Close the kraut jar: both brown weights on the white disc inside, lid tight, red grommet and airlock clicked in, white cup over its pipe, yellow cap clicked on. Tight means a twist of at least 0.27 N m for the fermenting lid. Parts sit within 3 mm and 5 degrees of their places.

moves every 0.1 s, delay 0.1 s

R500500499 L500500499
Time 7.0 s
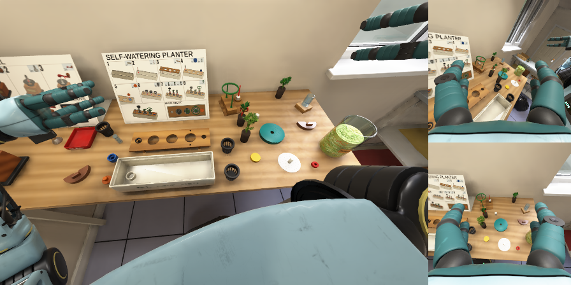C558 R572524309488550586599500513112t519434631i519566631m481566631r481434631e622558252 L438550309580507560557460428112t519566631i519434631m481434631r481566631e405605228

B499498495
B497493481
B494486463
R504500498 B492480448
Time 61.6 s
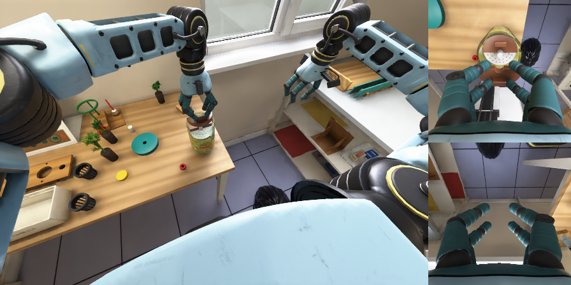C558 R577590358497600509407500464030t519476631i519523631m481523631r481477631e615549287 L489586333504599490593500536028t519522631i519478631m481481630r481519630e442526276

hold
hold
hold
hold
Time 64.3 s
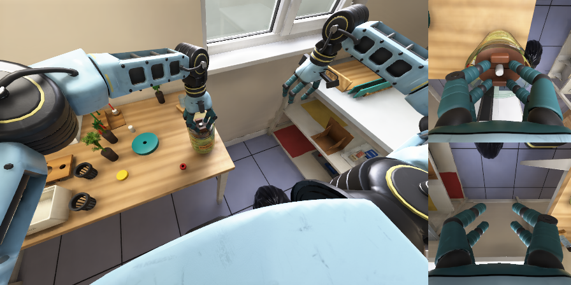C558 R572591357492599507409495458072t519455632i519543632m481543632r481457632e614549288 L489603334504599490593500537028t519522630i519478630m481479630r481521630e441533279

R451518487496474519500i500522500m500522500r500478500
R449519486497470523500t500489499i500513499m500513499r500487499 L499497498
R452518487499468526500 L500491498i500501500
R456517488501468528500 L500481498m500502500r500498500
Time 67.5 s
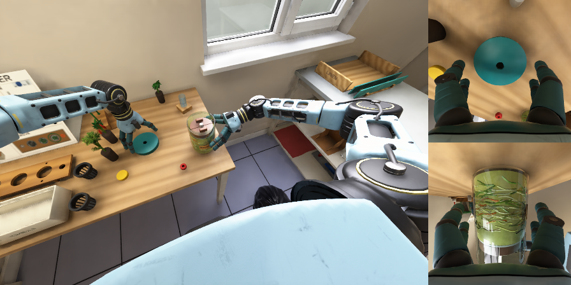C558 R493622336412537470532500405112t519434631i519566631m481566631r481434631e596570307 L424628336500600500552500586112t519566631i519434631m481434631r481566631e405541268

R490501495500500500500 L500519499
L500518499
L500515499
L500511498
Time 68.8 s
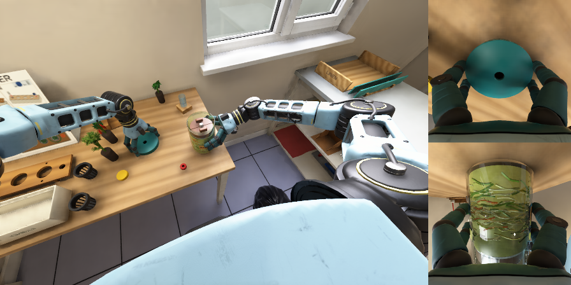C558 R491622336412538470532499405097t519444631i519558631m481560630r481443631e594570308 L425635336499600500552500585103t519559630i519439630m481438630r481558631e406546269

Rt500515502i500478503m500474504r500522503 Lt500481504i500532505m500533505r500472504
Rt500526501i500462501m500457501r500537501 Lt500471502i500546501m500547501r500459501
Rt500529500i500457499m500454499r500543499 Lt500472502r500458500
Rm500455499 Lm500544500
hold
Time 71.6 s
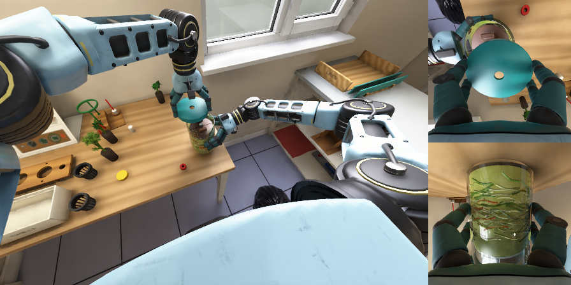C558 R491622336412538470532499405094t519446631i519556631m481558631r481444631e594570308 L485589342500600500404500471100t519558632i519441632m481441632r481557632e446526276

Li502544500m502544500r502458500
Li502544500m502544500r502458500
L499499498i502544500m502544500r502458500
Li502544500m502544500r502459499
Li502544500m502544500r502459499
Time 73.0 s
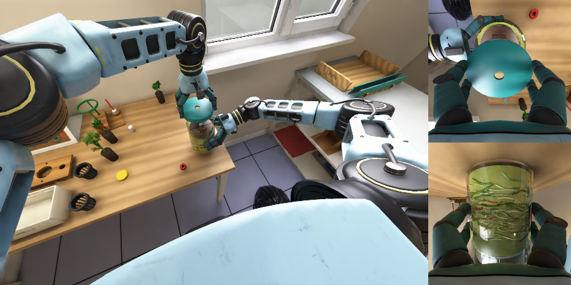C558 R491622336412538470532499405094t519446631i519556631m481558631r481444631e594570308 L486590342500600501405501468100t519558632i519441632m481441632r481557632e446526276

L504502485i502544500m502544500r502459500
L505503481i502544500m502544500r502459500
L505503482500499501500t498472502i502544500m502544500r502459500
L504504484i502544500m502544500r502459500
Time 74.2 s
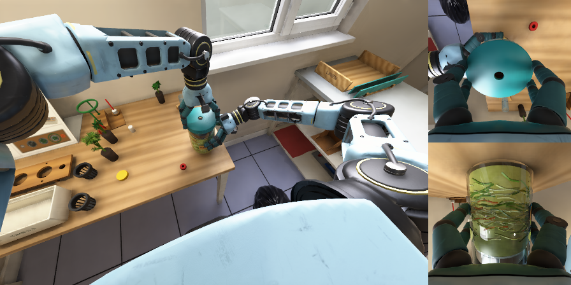C558 R491622336412538470532499405094t519446631i519556631m481558631r481444631e594570308 L489596334500600500405500468100t519558632i519442632m481441632r481557632e443523275

L500506498i503544500m503544500r503459500
Li503544500m503544500r503459500
Li503544500m503544500r503459500
Li503544500m503544500r503459500
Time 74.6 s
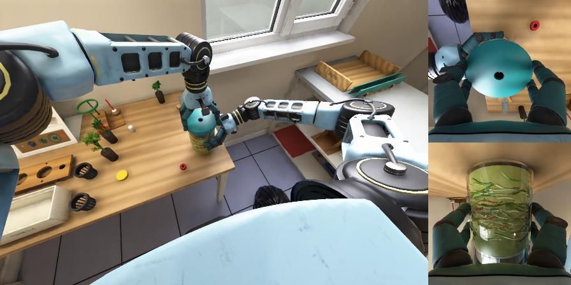C558 R491622336412538470532499405094t519446631i519556631m481558631r481444631e594570308 L489597335500600500405500468100t519558632i519442632m481441632r481557632e443524275

Li503544500m503544500r503459500
Li503544500m503544500r503459500
Li503544500m503544500r503459500
L499500498500512500500i503544500m503544500r503459500
L499500498500533500500i503544500m503544500r503459500
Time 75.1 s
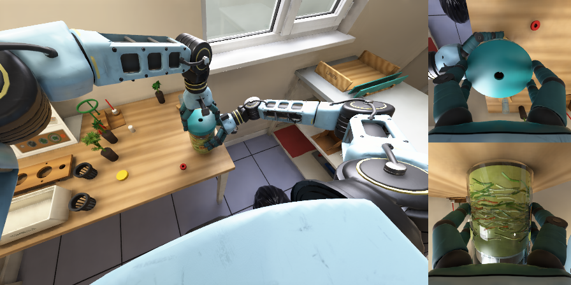C558 R491622336412538470532499405094t519446631i519556631m481558631r481444631e594570308 L489597335500600500403500474100t519558632i519442632m481441632r481557632e443524275

L500500498500553500500t498472502i503544500m503544500r503459500
L500500498500565501500i503544500m503544500r503459500
L500500497500569501500i503544500m503544500r503459500
L500499497500570501500i503544500m503544500r503459500
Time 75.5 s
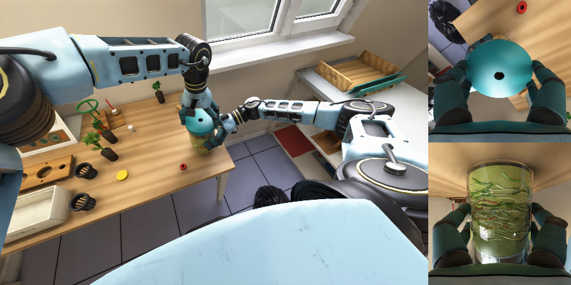C558 R491622336412538470532499405094t519446631i519556631m481558631r481444631e594570308 L489598335500600500410500543100t519558632i519442632m481441632r481557632e441527276

L500499497500570500500i503544500m503544500r503459500
L499499497500570500500i503544500m503544500r503459500
L499500497500570500500i503543500m503544500r503459500
L499500497500570501500i503543500m503544500r503459500
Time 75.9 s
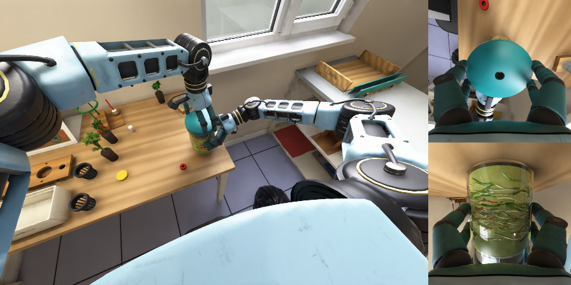C558 R491622335412538470532499405094t519446631i519556631m481558631r481444631e594570307 L489598335501600500459500591100t519558632i519442632m481441632r481557632e439530277

L499500497500570501500i503543500m503544500r503459500
L499499497500570500500i503543500m503544500r503459500
L499499497500570500500i503543500m503544500r503459500
L499500497500570500500i504543500m504544500r504459500
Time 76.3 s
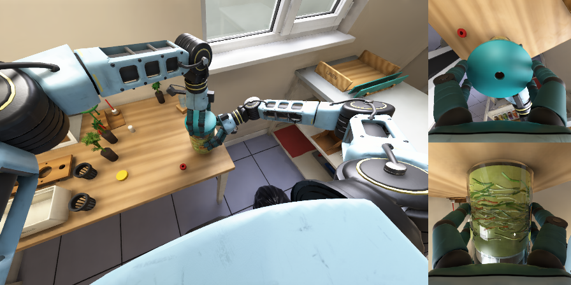C558 R491622335412538470532499405094t519446631i519556631m481558631r481444631e594570308 L489598335500600499536501593100t519558631i519442632m481441632r481557632e437533278

L499500497500570500500i504543500m504544500r504459500
L499500497500570500500i504543500m504543500r504459500
L499500497500570500500i504543500m504543500r504459500
L499501498500570500500i504543500m504543500r504459500
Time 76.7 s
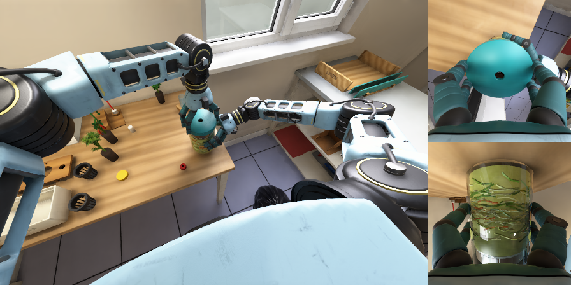C558 R491622336412538470532499405094t519446631i519556631m481558631r481444631e594570308 L489598335500600500592501539100t519558631i519442632m481441632r481557632e437536279

L499500498500570500500i504543500m504543500r504459500
L499501498500570499500i504543500m504544500r504459500
L498501498500570500500i504543500m504544500r504459500
L499501498500570500500i504543500m504544500r504459500
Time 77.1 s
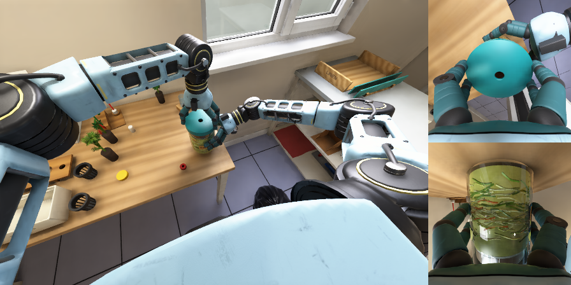C558 R491622336412538470532499405094t519446631i519556631m481558631r481444631e594570308 L489598335500600500592500461100t519558632i519442632m481441632r481557632e436538279

L499501498500570500500t497471502i504543500m504544500r504459500
L499501498500570499500i504543500m504544500r504459500
L499501498500569500500i504543500m504544500r504460500
L499501498500569500500i504543500m504544500r504460500
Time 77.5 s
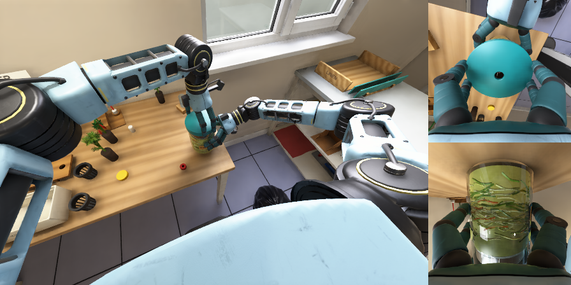C558 R491622336412538470532499405094t519446631i519556631m481558631r481444631e594570308 L489598335500600500536500407100t519558632i519442632m481441632r481557632e435540279

L499501498499569500500i504543500m504544500r504460500
L499501498499570500500i504543500m504544500r504460500
L499501498499558500500i504544500m504544500r504460500
L499501498500537500500i504543500m504544500r504460500
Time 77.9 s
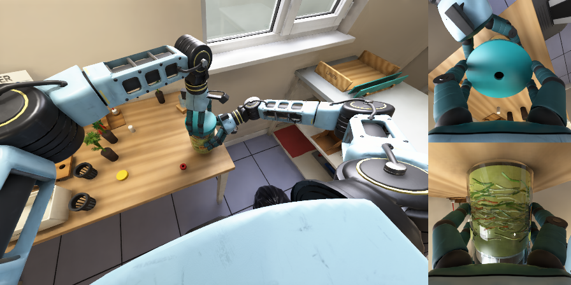C558 R491622336412538470532499405094t519446631i519556631m481558631r481444631e594570308 L489598335500600500455500410100t519558632i519442632m481441632r481557632e435541280

Li504543500m504544500r504460500
Li504543500m504544500r504460500
Li504543500m504544500r504460500
Li504543500m504544500r504460500
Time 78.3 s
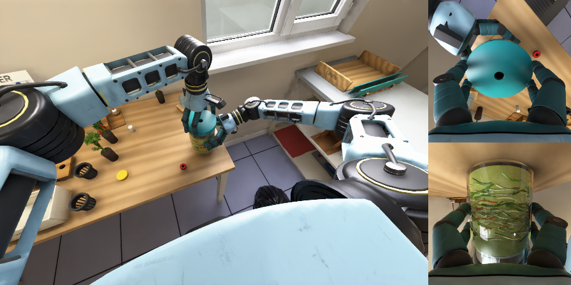C558 R491622336412538470532499405094t519446631i519556631m481558631r481444631e594570308 L489598335500600501448501415100t519558632i519442632m481441632r481557632e435542280

L499499498500500500500i504543500m504544500r504460500
Li504543500m504544500r504460500
Li504543500m504544500r504460500
Li504543500m504544500r504460500
Lt499475502i503537501m503537501r503466501
L499500498t499490502i501515503m501515503r501486502
L499501498499499500500t500501500i500499500m500499500r500501500
L499501498499497500500t500503500i500497500m500497500r500503500
L500501498499495500500t500505500i500496500m500497500r500505500
L500501498500477500500t500507500i500496500m500497500r500506500
L499500499500455500500i500496500m500497500
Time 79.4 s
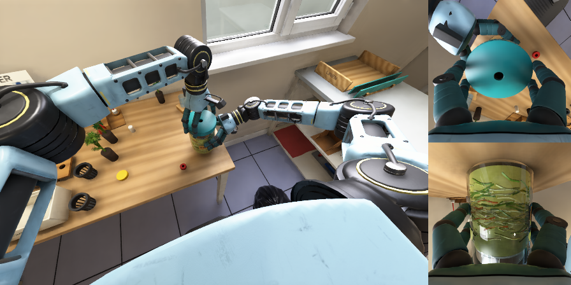C558 R491622336412538470532499405094t519446631i519556631m481558631r481444631e594570308 L489599334500600500451500413109t519562631i519437632m481437631r481562632e435542280

L499500499500437500500t500502500i500498500
L499499499500429500500
Ri500457499m500457500 L499499498501426500500r500501500
L499499498501425500500
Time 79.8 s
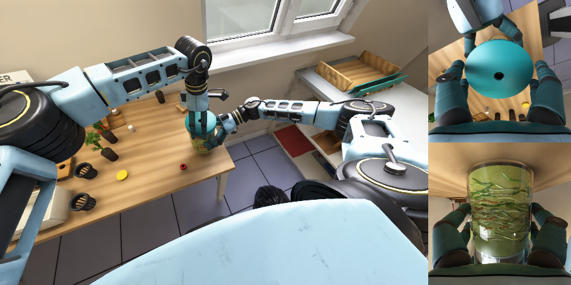C558 R491622336412538470532499405094t519446631i519556631m481558631r481444631e594570308 L489599335500600499517499402112t519566631i519434632m481434631r481565632e435541280

L499499498501424500500
L500499499500424500500
L500500499500425500500
L499500498500425500500
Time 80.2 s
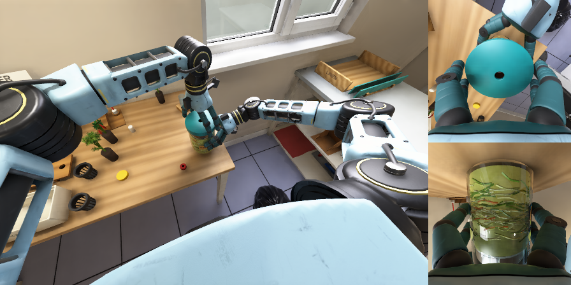C558 R491622336412538470532499405094t519446631i519556632m481558631r481444631e594570308 L489599335500600500586500449112t519566631i519434632m481434631r481566632e436540279

L499500498500425500500
L499499498500425500500e503492499
L499499499501425500500
L500499498500425500500
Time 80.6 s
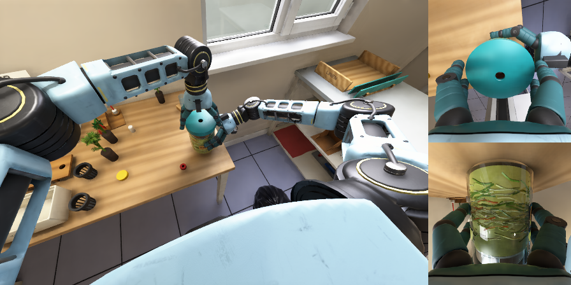C558 R491622336412538470532499405094t519446631i519556632m481558631r481444631e594570308 L489599335500600500595500532112t519566631i519434632m481434631r481566632e436538279

L500499498500424500500
L500499498500426500500
L499499498500444500500
L499499498500468501500
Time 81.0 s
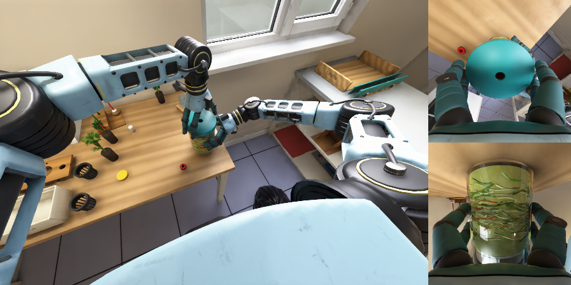C558 R491622336412538470532499405094t519446631i519556632m481558631r481444631e594570308 L489599334500600500538500593112t519566631i519434632m481434631r481566632e436536279

L499499499500487500500
hold
hold
hold
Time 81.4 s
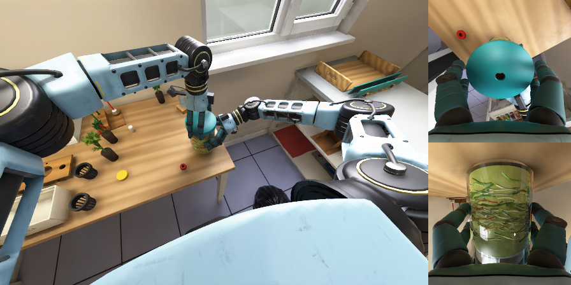C558 R491622336412538470532499405094t519446631i519556632m481558631r481444631e594570308 L489599335500600500520500598112t519566631i519434632m481434631r481566632e437535279

Lt500491500i500509500m500510500r500490500
Lt500488500i500512500m500512500r500488500
Li500510499r500490499
Lt499499501i500501501m500503501r500499501
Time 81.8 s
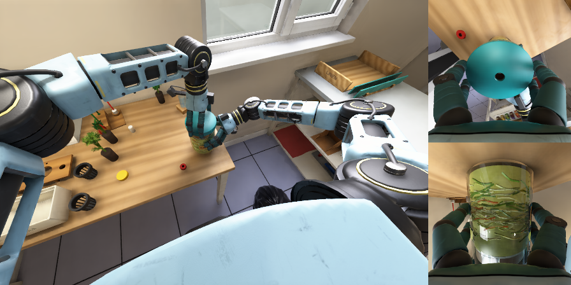C558 R491622336412538470532499405094t519446631i519556632m481559631r481444632e594570308 L489599335500600500520500598103t519560630i519440630m481439630r481560631e437536279

L500499497t499488504i500518505m500520505r500483505
Lt499477504i500535504m500537504r500465504
L500501498t500471503i500543501m500544501r500456502
L500501498t500471502
Lm500543500r500457501
